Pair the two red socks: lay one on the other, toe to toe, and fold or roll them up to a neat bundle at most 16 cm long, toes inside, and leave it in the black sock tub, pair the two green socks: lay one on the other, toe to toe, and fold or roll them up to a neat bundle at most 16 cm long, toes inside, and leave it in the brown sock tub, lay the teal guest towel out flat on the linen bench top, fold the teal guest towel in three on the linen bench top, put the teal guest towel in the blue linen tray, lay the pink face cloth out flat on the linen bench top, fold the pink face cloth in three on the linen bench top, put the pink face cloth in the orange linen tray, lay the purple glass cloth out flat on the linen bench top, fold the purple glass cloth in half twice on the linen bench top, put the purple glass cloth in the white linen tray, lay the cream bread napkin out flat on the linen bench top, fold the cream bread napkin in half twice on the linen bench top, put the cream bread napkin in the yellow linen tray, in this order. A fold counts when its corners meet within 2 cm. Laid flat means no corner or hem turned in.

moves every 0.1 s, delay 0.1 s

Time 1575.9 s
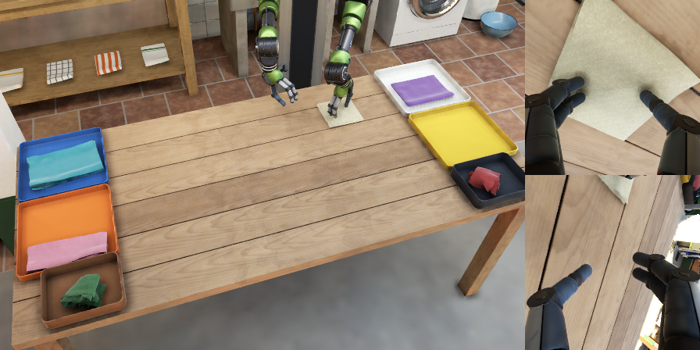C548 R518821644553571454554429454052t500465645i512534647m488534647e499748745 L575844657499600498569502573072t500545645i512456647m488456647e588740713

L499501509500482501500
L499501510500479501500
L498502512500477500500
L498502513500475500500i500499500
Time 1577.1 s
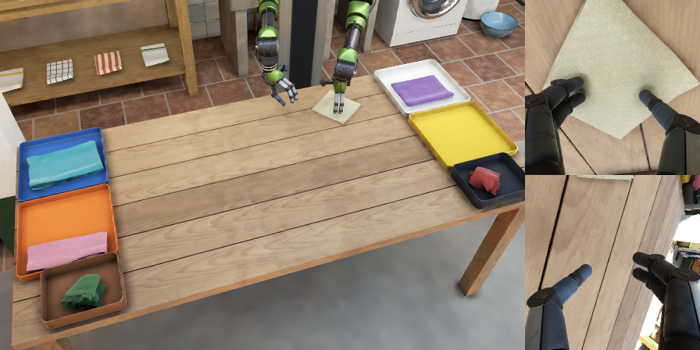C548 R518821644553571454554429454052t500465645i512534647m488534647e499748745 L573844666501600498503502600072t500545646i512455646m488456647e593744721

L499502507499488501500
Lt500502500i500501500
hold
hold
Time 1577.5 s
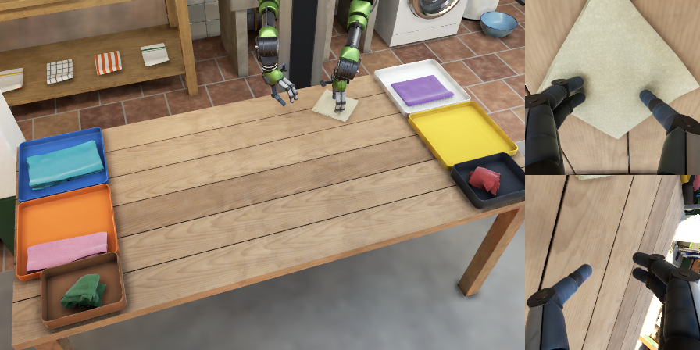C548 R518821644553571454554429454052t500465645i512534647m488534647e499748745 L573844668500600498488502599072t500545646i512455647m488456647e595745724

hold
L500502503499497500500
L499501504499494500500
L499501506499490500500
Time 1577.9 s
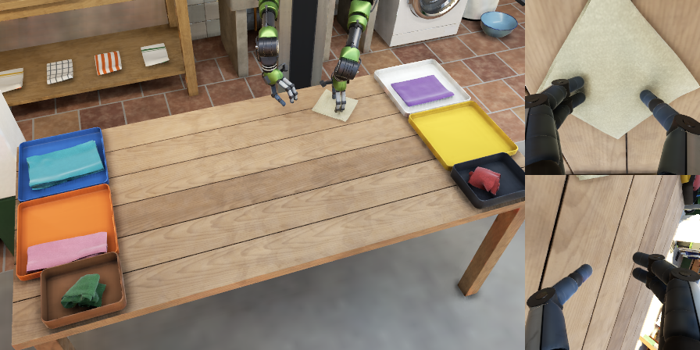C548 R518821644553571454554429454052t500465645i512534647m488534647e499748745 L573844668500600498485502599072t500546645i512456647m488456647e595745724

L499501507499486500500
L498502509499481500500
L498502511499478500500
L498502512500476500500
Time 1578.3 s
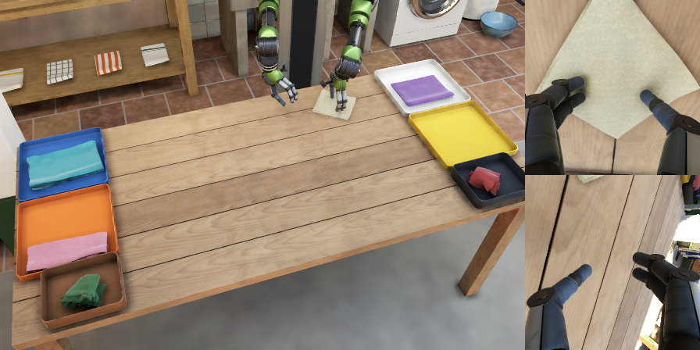C548 R518821644553571454554429454052t500465645i512534647m488534647e499748745 L572844670501600498470502595072t500546645i512456647m488456647e596746727

L498502513499475500500
L498502513499474500500
L497502513499474500500
L497502513499473500500
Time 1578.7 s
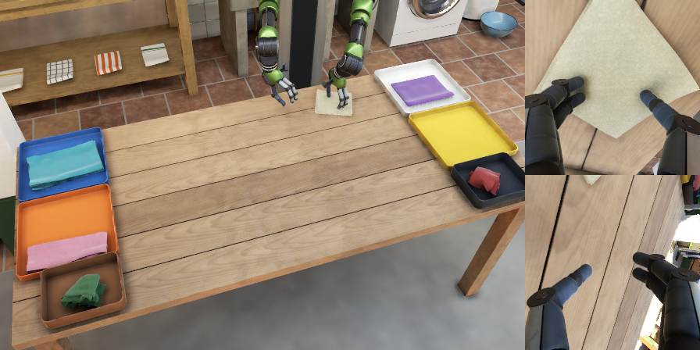C548 R518821644553571454554429454052t500465645i512534647m488534647e499748745 L571844673502600498445502584072t500545645i512456647m488456647e598748733

L497502513499474500500
L497501513499474500500
L497501513499474500500
L497501513500473500500
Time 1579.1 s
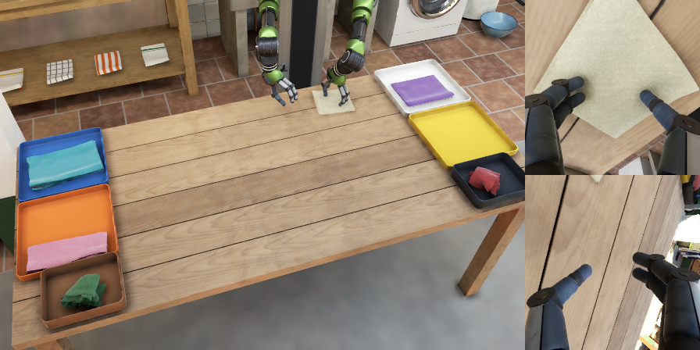C548 R518821644553571454554429454052t500465645i512534647m488534647e499748745 L570844677502600499424502565072t500545645i512456647m488456647e600750740

L498502512500473500500
L498502512499474500500
L498502512499474499500m500499500
L497501512499474499500
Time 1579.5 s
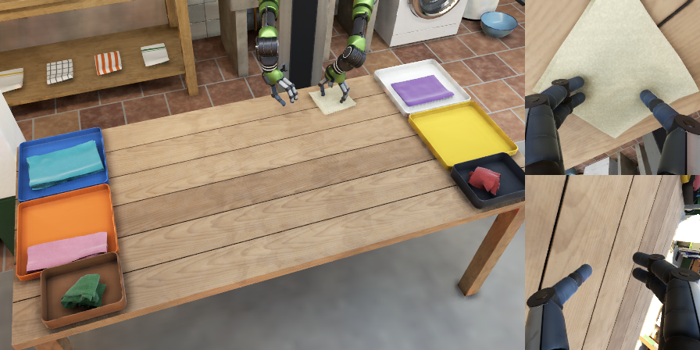C548 R518821644553571454554429454052t500465645i512534647m488534647e499748745 L570844680502600499409502541072t500546645i512456647m488456647e602751748

L497501512500474499500
L497501513500474500500
L497501512499474500500
L498501512499474500500
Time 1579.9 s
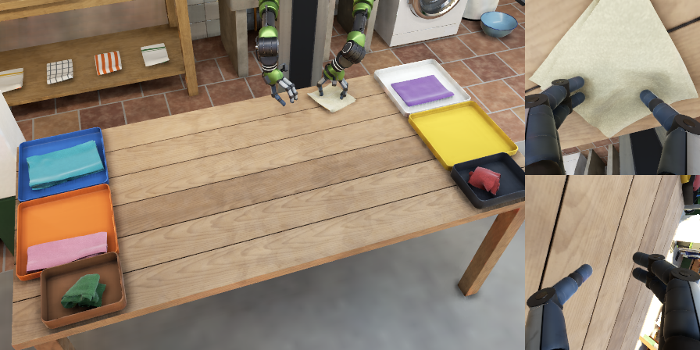C548 R518821644553571454554429454052t500465645i512534647m488534647e499748745 L569844683502600500401502513072t500546645i512456647m488456647e604751755

L498501512499474500500
L498501513500474500500
L497501513500474499500
L497501513500474499500
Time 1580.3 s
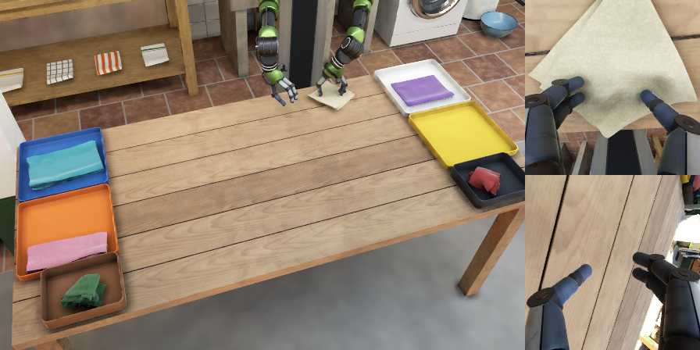C548 R518821644553571454554429454052t500465645i512534647m488534647e499748745 L568844687502600501401502485073t500546645i512456647m488456647e606751763

L497502512500474499500
L498502512500474500500t500501500
L498502511500474500500
L498502511500476500500t500500501
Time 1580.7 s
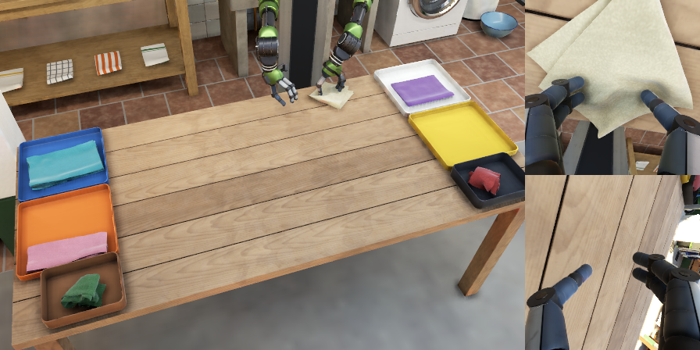C548 R518821644553571454554429454052t500465645i512534647m488534647e499748745 L567844690502600502410502457074t500547645i512456647m488456647e609750768

L498502510500478499500
L498502510500481499500
L499502508500483499500t500499500i500501500m500501500
L499502507500487500500t500493500i500505500m500505500
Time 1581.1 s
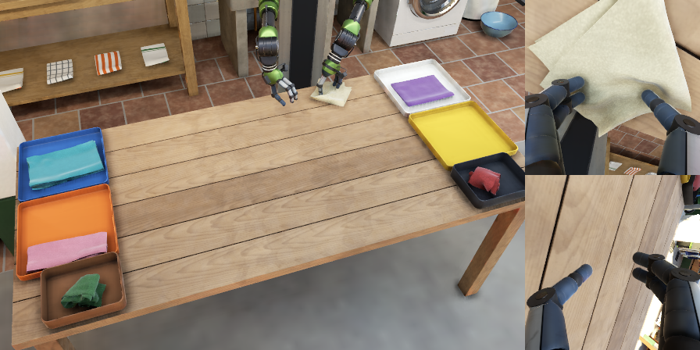C548 R518821644553571454554429454052t500465645i512534647m488534647e499748745 L566844693501600502422502437075t500548646i512456647m488456647e612749772

L500502505500491500500t500485498i500511499m500510499
L500502504500494499500t500480498i500514499m500514499
L500502503500497499500t500486498
L500501502t500491499i500509499m500509499
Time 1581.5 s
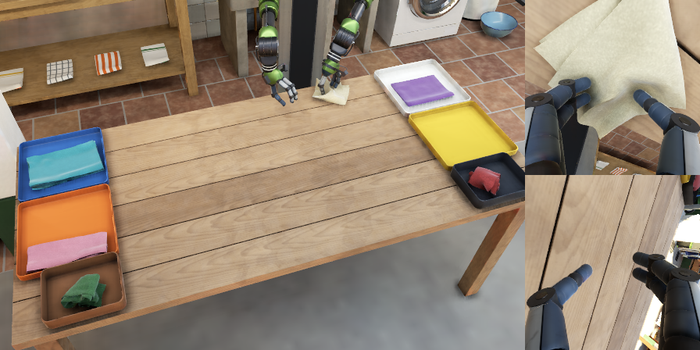C548 R518821644553571454554429454052t500465645i512534647m488534647e499748745 L566844694501600502429502430050t500533644i512466646m488465646e614749773

Lt500496500i500506500m500507500
Lt500498500
Lt500500501
hold
hold
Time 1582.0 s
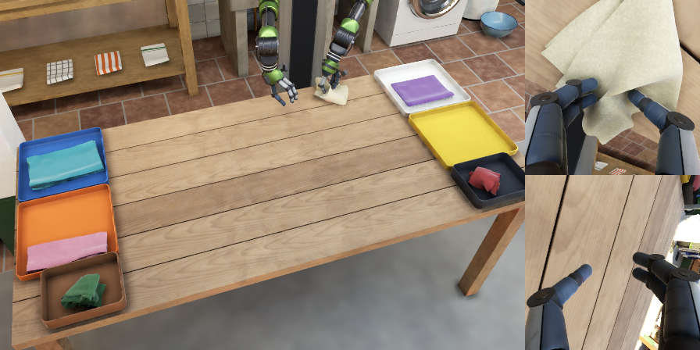C548 R518821644553571454554429454052t500465645i512534647m488534647e499748745 L566844694502600502430502429039t500529644i512473646m488473646e614748773

Lt500501501i500500501m500500501
Lt500505501i500496501m500496501
Lt500512501i500488501m500488501
Lt500516500i500483500m500484500
Lt500515500i500484500m500484500
Lt500512500i500487500m500487500
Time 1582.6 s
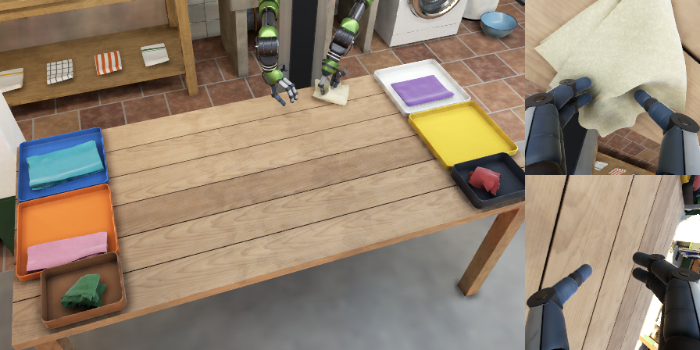C548 R518821644553571454554429454052t500465645i512534647m488534647e499748745 L566844694502600501430502429061t500540645i512462647m488462647e614748773

Lt500509500i500490499m500490499
hold
hold
Lt500496500i500503500m500503500
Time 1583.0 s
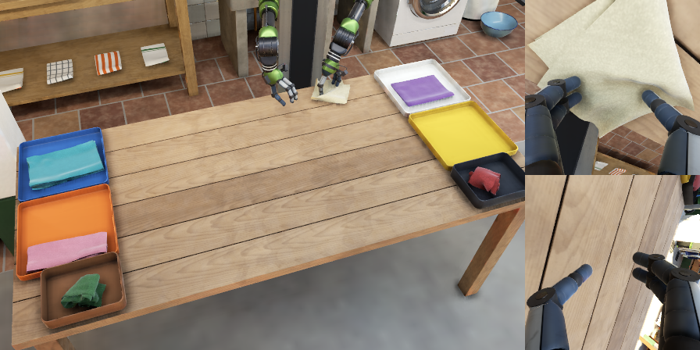C548 R518821644553571454554429454052t500465645i512534647m488534647e499748745 L566844694501600501429502429080t500549645i512451646m488451646e614748773

Lt500487500i500511501m500511501
Lt500478498i500518500m500518500
Lt500477497i500519499m500519499
Lt500485498
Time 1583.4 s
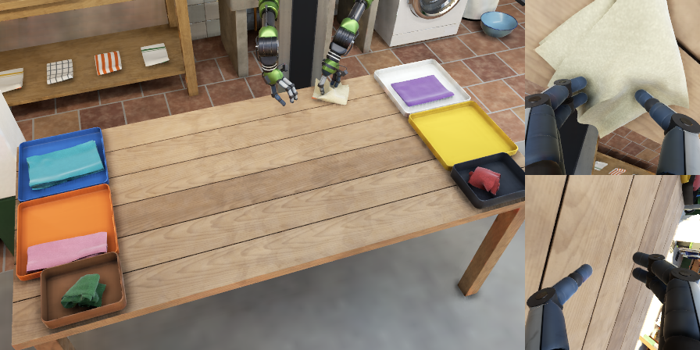C548 R518821644553571454554429454052t500465645i512534647m488534647e499748745 L566844694501600501430502429055t500534644i512462646m488462646e614748773

Lt500492499i500510499m500510499
Lt500497501m500506500
Lt500500501i500504500
Li500502501
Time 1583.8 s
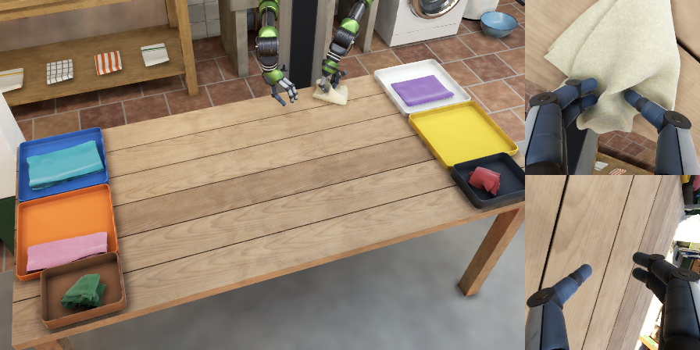C548 R518821644553571454554429454052t500465645i512534647m488534647e499748745 L566845694502600502429502429033t500523643i512473645m488473645e614748773

Lt500501501m500501501
hold
Lt500501501
Lt500502501
Lt500508502i500494501m500494501
L500500501t500518502i500484501m500484501
Lt500525501i500477501m500477501
L501500501t500523500i500479500m500479500
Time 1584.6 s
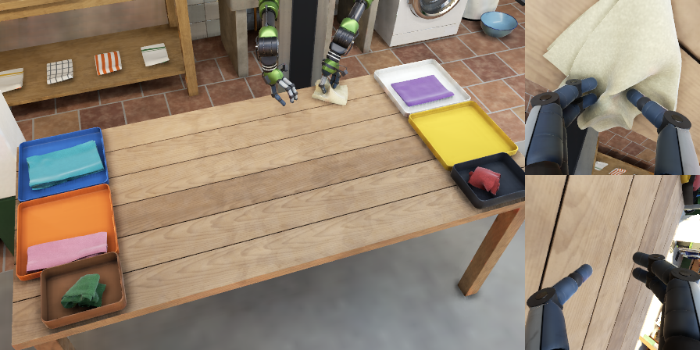C548 R518821644553571454554429454052t500465645i512534647m488534647e499748745 L566844694502600502429502429043t500530646i512469647m488469647e614748773

Lt500519498i500483498m500483498
L500500500t500513498i500489498
L500499500t500509498i500496499m500498499
Lt500501500i500502500
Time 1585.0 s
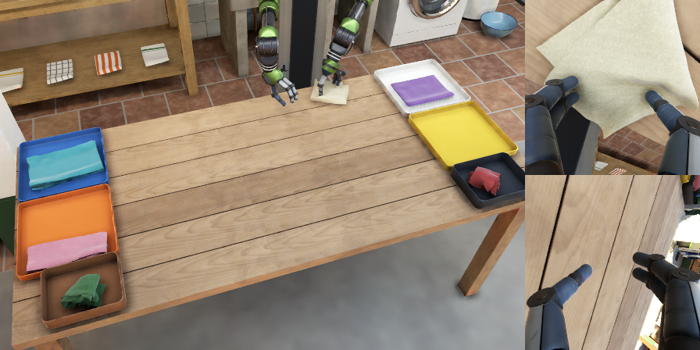C548 R518821644553571454554429454052t500465645i512534647m488534647e499748745 L566844694502600502429502429090t500554645i512447646m488447646e614748774

L500498500t500488501i500509501m500508501
Lt500494502i500504501m500503501
Lt500489501i500507501m500508501
Lt500501500i500499500m500499500
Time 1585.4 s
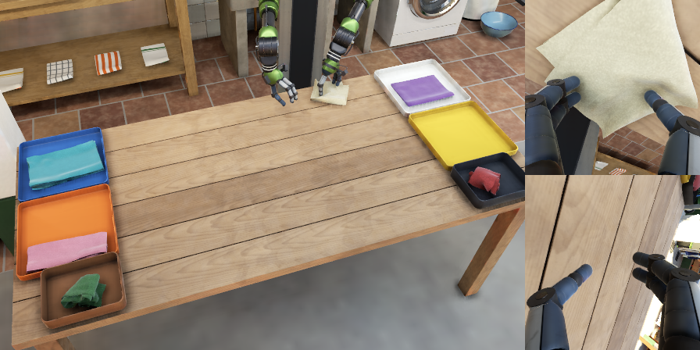C548 R518821644553571454554429454052t500465645i512534647m488534647e499748745 L566844694502600502429502429082t500550645i512451647m488451647e614748774

Li500498500
hold
Lt500502500
hold
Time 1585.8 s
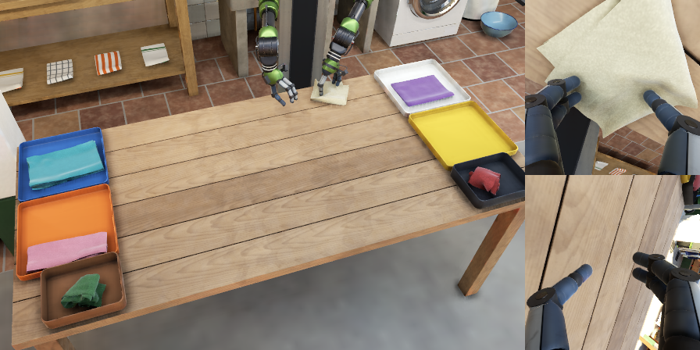C548 R518821644553571454554429454052t500465645i512534647m488534647e499748745 L566844694502600502429502429084t500551646i512450647m488450647e614748774

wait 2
L500492501
L500484501500501500500
L500476501500504499500
L500472500501509498500
L501473500501515497500
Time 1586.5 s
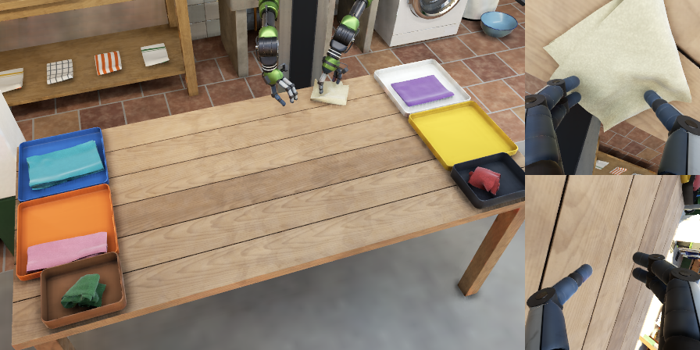C548 R518821644553571454554429454052t500465645i512534647m488534647e499748745 L566840694502600502429502430084t500551646i512450647m488450647e615748775

L503477498501520496500
L505481498501523496500
L506484496502524496500
L508486496502525496500
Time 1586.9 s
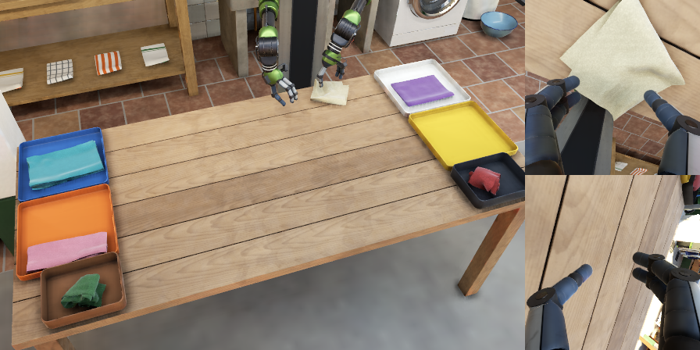C548 R518821644553571454554429454052t500465645i512534647m488534647e499748745 L567832694506600502417506445084t500551646i512450647m488450647e614748776

L509488495502525495500
L511489495501525495500
L511490495501525495500
L512491495501525495500
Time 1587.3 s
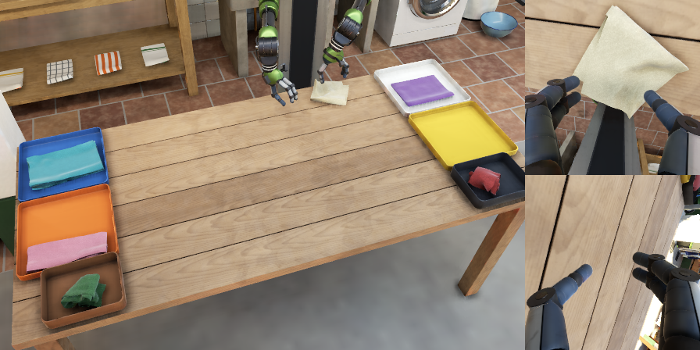C548 R518821644553571454554429454052t500465645i512534647m488534647e499748745 L570828692512599501405511470084t500551646i512450647m488450647e612748774

L511491495502525496500
L511492495502525496500
L511492495502525495500
L510492496501525495500
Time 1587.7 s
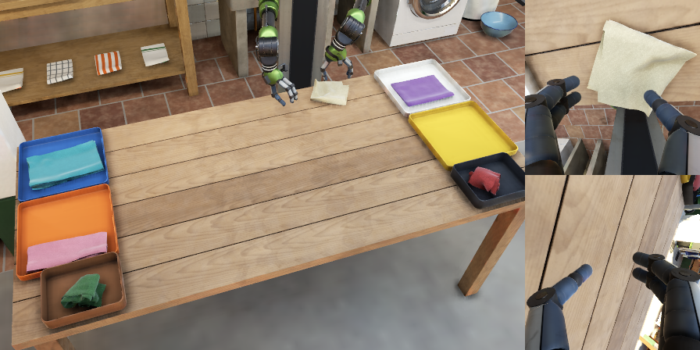C548 R518821644553571454554429454052t500465645i512534647m488534647e499748745 L574825691516599499401516497084t500551646i512450647m488450647e610749772

L510493496500525495500
L509493497499525495500
L509492498498524495500
L508492498497524495500
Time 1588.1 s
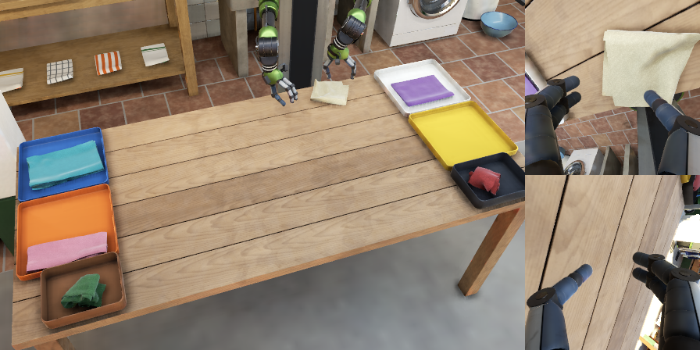C548 R518821644553571454554429454052t500465645i512534647m488534647e499748745 L577823689521598493406522525084t500551646i512450647m488450647e608750769

L508492498497524496500
L509493498496525496500
L509494498496525496500
L509494498496525495500
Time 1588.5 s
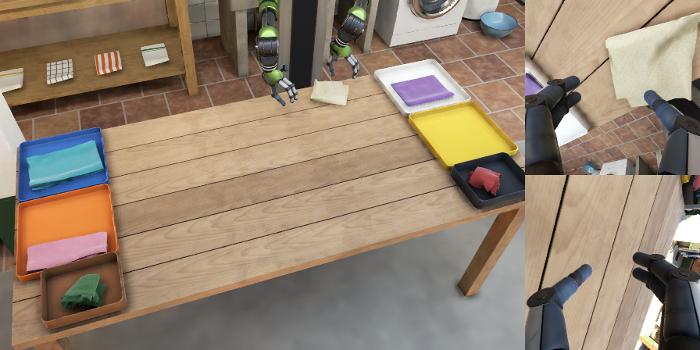C548 R518821644553571454554429454052t500465645i512534647m488534647e499748745 L580820688522596484417527548084t500551646i512450647m488450647e609750769

L509495499497525495500
L509495499497525495500
L508495499497524495500
L508495499496524495500
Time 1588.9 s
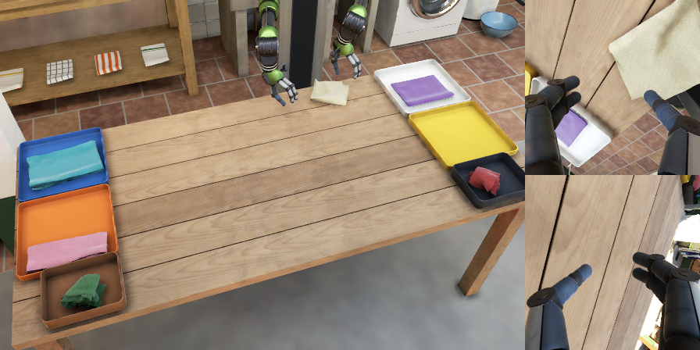C548 R518821644553571454554429454052t500465645i512534647m488534647e499748745 L583819687521594474435533568084t500551646i512450647m488450647e609749771

L508496499496524496500
L508496499496525496500
L507496499496525497500
L507497499496525498500
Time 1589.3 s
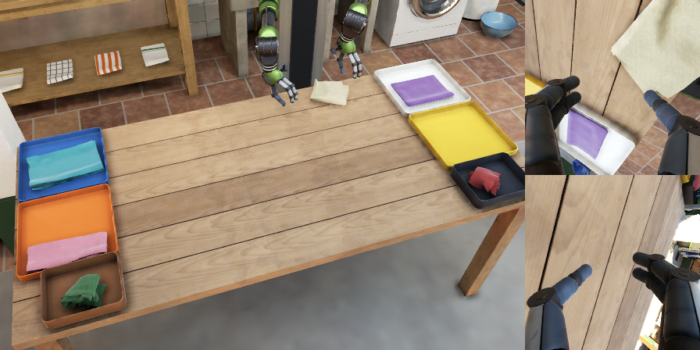C548 R518821644553571454554429454052t500465645i512534647m488534647e499748745 L585817686517592465457539581084t500551646i512450647m488450647e610749773

L507498499495525498500
L507498499495525499500
L506498498495524499500
L505498499495523499500
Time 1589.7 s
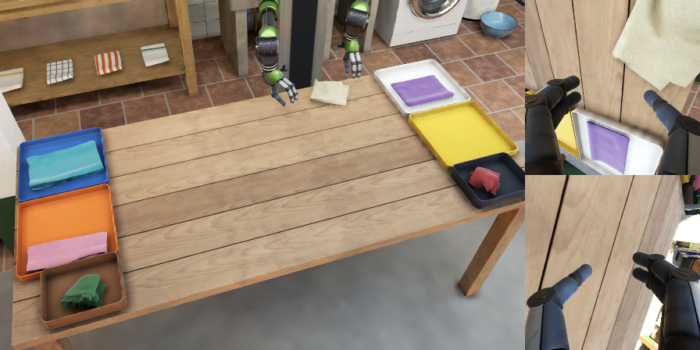C548 R518821644553571454554429454052t500465645i512534647m488534647e499748745 L587816685508590456482544588084t500551646i512450647m488450647e610748776

L505498499495521499500
L504499499496517499500
L503499500497513499500
L502499500498508499500
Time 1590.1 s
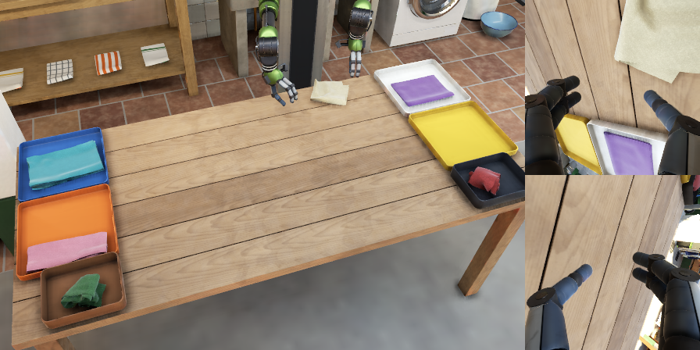C548 R518821644553571454554429454052t500465645i512534647m488534647e499748745 L589816685497587451504549587084t500551646i512450647m488450647e610747779

hold
L501500500500502500500
hold
L500500501
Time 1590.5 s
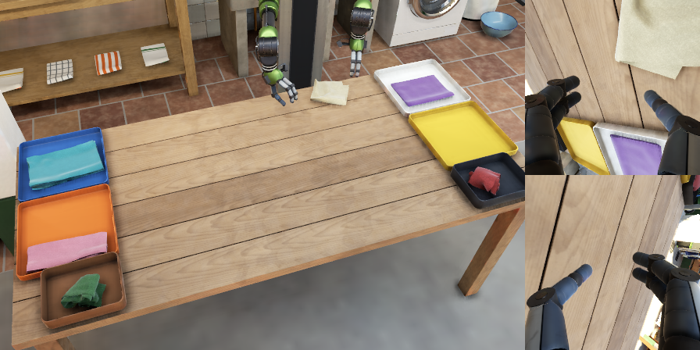C548 R518821644553571454554429454052t500465645i512534647m488534647e499748745 L589816684494587450510550586084t500551646i512450647m488450647e610747780

hold
hold
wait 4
R507499504498502498500t500505500i500495500m500495500 L502500495497501501500t500492500i500508500m500508500
R516499508496504496500 L505501488494503501500t500488500i500512500m500512500
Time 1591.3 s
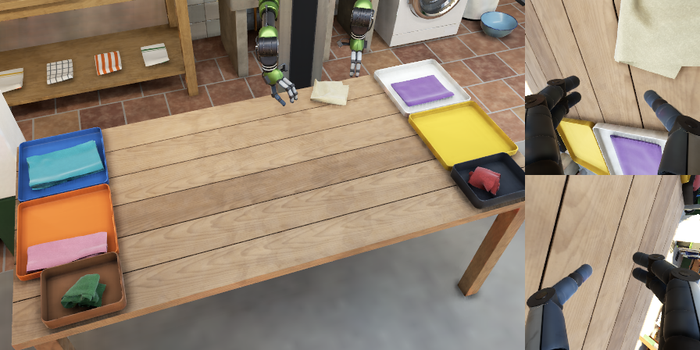C548 R518821644553571454554429454052t500465645i512534647m488534647e499748745 L589816684494587451511550586084t500551646i512450647m488450647e610747780

R528498514494506494500i500495500m500495500 L509502481490505502500t500488500i500512500m500512500
R538497518492507493500t500502500i500498500 L512502475487507503500t500488500i500512500m500512500
R544496520491508492500t500511497i500492498m500491498 L514502472486508503500t500488500i500512500m500512500
R546496522490509491500t500504499i500497499m500496499 L515502470485508503500t500496500i500503500m500503500
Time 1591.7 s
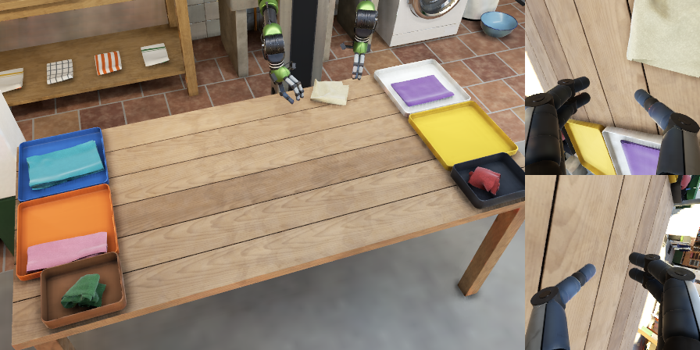C548 R527821648554564446546423455042t500470645i512529647m488529647e496746751 L592816678488581442514559580055t500536646i512464647m488465647e608747780

R546496522490509490500t500511497i500491498m500491498 L515502469484508503500t500488497i500510498m500510498
R545496522490509490500t500496502i500502501m500503501 L515503469485508503500t500498500i500502500m500502500
R538497519492507491500t500495502m500504501 L513502474487506502500t500488497i500510498m500509498
R529498515494505493500 L510501481490505502500t500502501i500500501m500500501
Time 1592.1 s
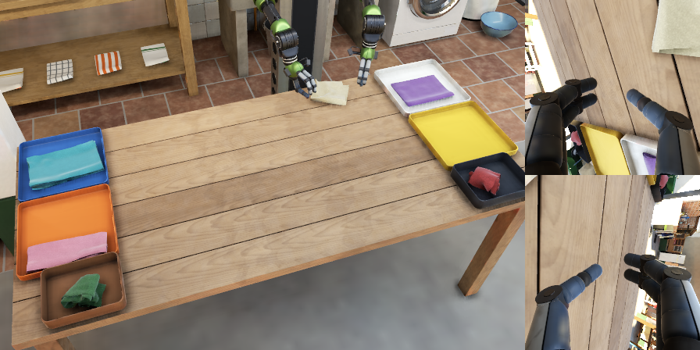C548 R542819654553553434534415460031t500476644i512524646m488524646e483743755 L597817668480570431518572567038t500528645i512472646m488472646e604748779

R518499509 L506500489
hold
R503500502499500499500 Li500499500
hold
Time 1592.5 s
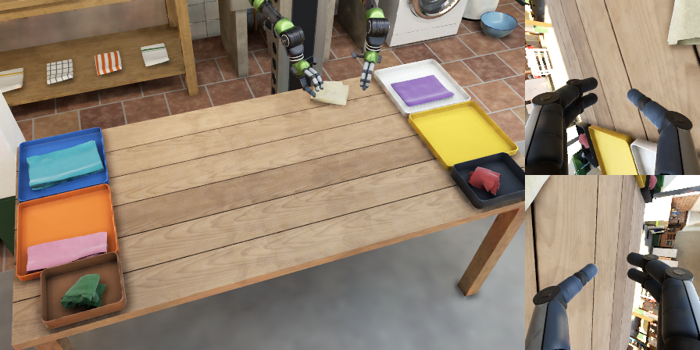C548 R547819657553548430529412462039t500471646i512527646m488527646e475742752 L599817664477565427520576562039t500529645i512472647m488473647e602748777

hold
hold
hold
B494500500
B483501500
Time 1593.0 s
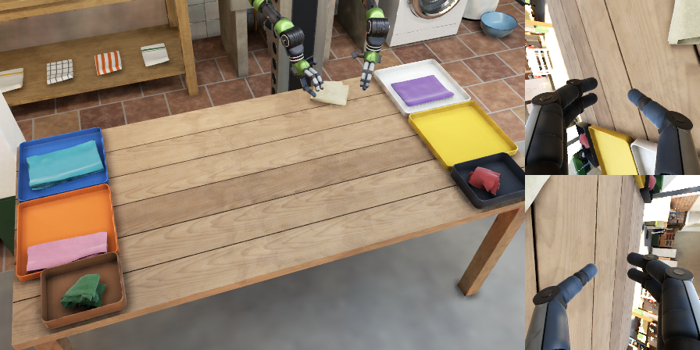C548 R547819657554547430528412462039t500471646i512527646m488527646e475742752 L599817664477565427520576562039t500529645i512472647m488473647e602748777

B471502501
R499497506 B460502501
B451502501
B444503502
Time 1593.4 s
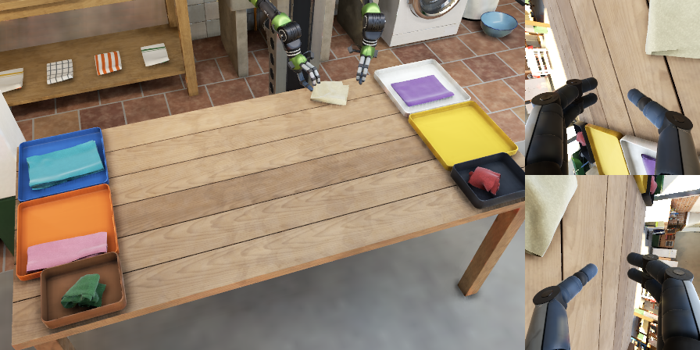C548 R544819670554547430529412462039t500471646i512527646m488527646e472742764 L595817677477565427519576562039t500529645i512472647m488473647e599748789

B440503502
B438503502
B438503502
B440503502
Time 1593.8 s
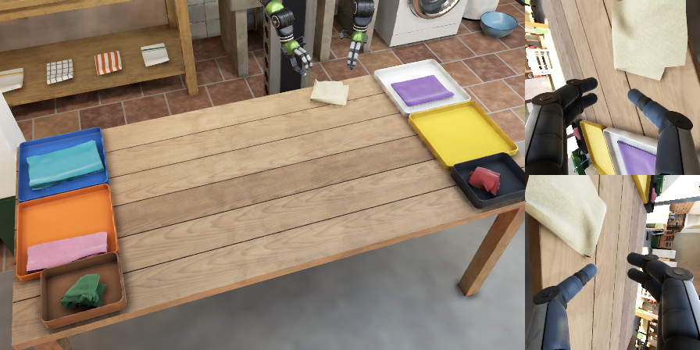C548 R538819697554547430529412463039t500471646i512527646m488527646e465742788 L589817704477564427519576562039t500529645i512472647m488473647e592748814

B444503501
B451502501
B460502501
B470502501
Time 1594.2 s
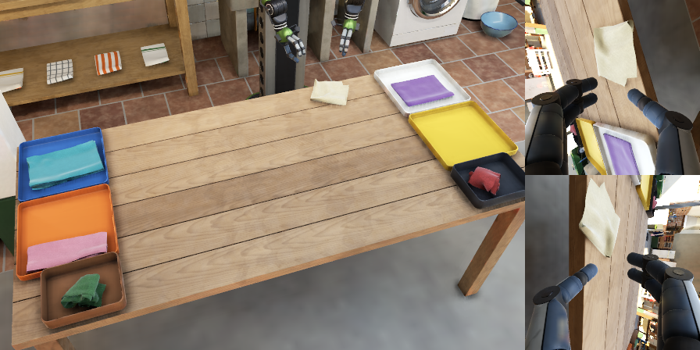C548 R532818720555547430529412463039t500471646i512527646m488527646e459742812 L583817728478564427519577561039t500529645i512472647m488473647e586748838

B482501501
hold
hold
hold
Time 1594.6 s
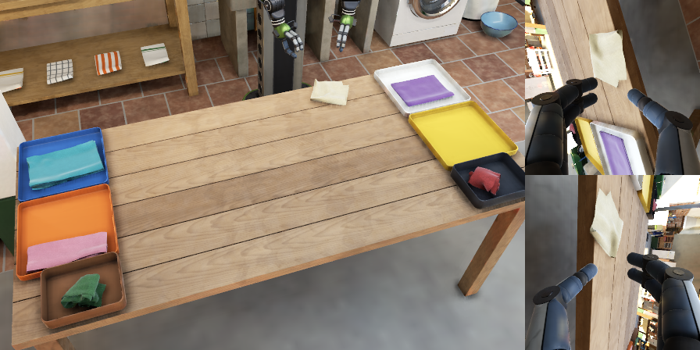C548 R530819726555547431529412463039t500471646i512527646m488527646e457742820 L581817734478564427519577562039t500529645i512472647m488473647e583748846

hold
hold
hold
hold
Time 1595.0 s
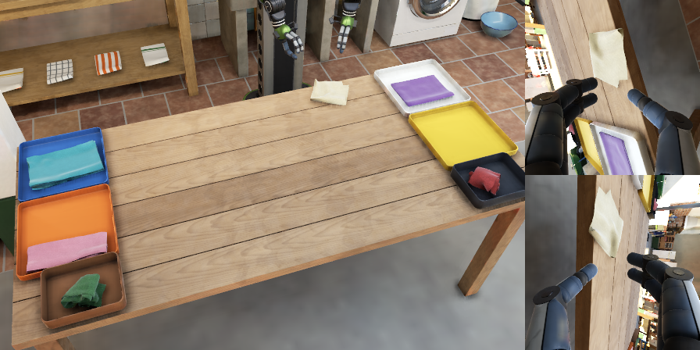C548 R531819725555547431529412463039t500471646i512527646m488527646e457742820 L582817733478565427519576562039t500529645i512472647m488473647e583748846

hold
hold
hold
R500503500 L500503500
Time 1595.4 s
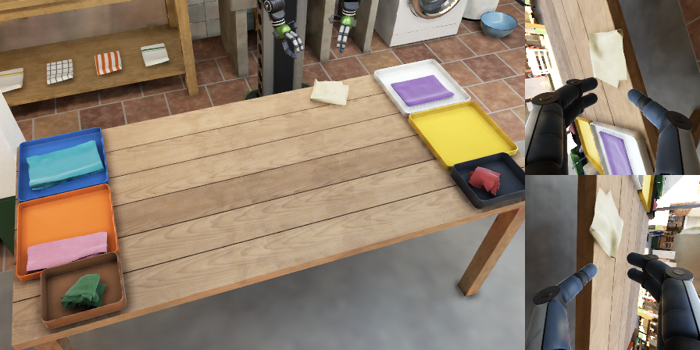C548 R530819726555547431529412463039t500471646i512527646m488527646e456742820 L582817733478565427519576562039t500529645i512472647m488473647e583748846

R500509501e500509500 L500509501e500509500
R500518501e500518500 L500518501e500518500
R500527501e500526499 L500527501e500525500
R500531500e501528499 L500532500e500528499
